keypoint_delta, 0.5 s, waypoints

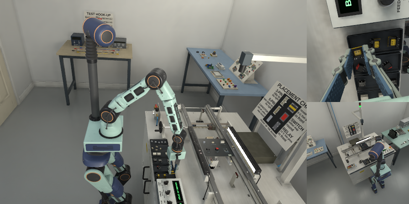R 215 1035 865, 1 100 0, -97 0 -23, 24. Base. Camera 1066, 5 53 85, 100 -9 0

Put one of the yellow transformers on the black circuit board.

R502401694559475444582488440 B500500500
